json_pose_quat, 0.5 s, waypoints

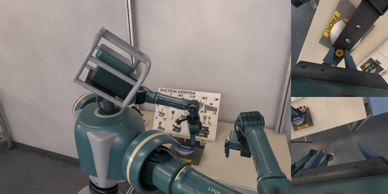R 399 -300 1104, 34 18 -92, 47 -88 1, 110. L 539 79 920, 0 0 -100, 63 78 0, 31. Base. Camera -257 -634 1644, 52 76 -39, 81 -59 -6
{"right": {"position": [0.399, -0.300, 1.104], "rotation": [0.045, -0.951, -0.237, -0.192], "gripper": 0.110}, "left": {"position": [0.539, 0.079, 0.920], "rotation": [0.001, 0.335, 0.942, 0.000], "gripper": 0.031}, "base": [0.000, 0.000, 0.000]}

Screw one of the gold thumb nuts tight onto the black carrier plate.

{"left": {"rotation": [0.001, -0.065, 0.998, 0.000]}}
